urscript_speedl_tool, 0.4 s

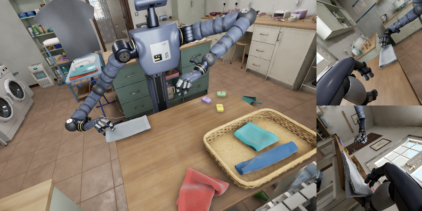R -356 558 572, 72 61 -33, 68 -71 18, 32, tips 15 21 125, 24 67 126, 6 68 126, -10 40 66, -21 39 60. L 63 450 702, -37 91 -21, 78 42 46, 30, tips 15 -25 124, 24 -69 125, 7 -69 125, -10 -40 66, -21 -39 59. Base. Camera 584, -9 59 80, 99 15 0

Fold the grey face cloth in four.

speedl(in_tool([0.000, 0.000, 0.000, 0.00, 0.00, 0.00]), a=5) # right
rq_move(216) # right
set_thumb([0.000, 0.017, 0.000]) # right
set_index([0.000, -0.022, 0.000]) # right
set_middle([0.000, -0.020, 0.000]) # right
set_ring([0.000, 0.000, 0.000]) # right
set_little([0.000, 0.000, 0.000]) # right
speedl(in_tool([0.000, 0.000, 0.000, 0.00, 0.00, 0.00]), a=5) # left
rq_move(176) # left
set_thumb([0.000, 0.000, 0.000]) # left
set_index([0.000, 0.000, 0.000]) # left
set_middle([0.000, 0.000, 0.000]) # left
set_ring([0.000, 0.000, 0.000]) # left
set_little([0.000, 0.000, 0.000]) # left
set_base([0.000, 0.000, 0.000])
